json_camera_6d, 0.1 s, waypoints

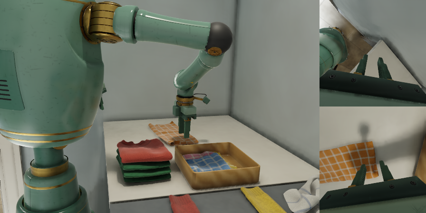R 96 104 1153, -1 95 30, 35 28 -89, 39. L -290 12 1360, 13 86 49, 69 -43 58, 30. Base. Camera 1222, 1 -97 -24
{"right": {"position": [0.096, 0.104, 1.153], "rotation": [0.936, -0.095, 0.338, 0.351, 0.282, -0.893], "gripper": 0.039}, "left": {"position": [-0.290, 0.012, 1.360], "rotation": [-0.708, -0.261, 0.656, 0.693, -0.434, 0.576], "gripper": 0.030}, "base": [0.000, 0.000, 0.000]}

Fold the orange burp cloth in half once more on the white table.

{"right": {"position": [0.096, 0.118, 1.156], "rotation": [0.934, -0.096, 0.344, 0.357, 0.277, -0.892], "gripper": 0.039}, "left": {"position": [-0.290, 0.012, 1.360], "rotation": [-0.709, -0.257, 0.657, 0.691, -0.439, 0.575], "gripper": 0.030}, "base": [0.000, 0.000, 0.000]}
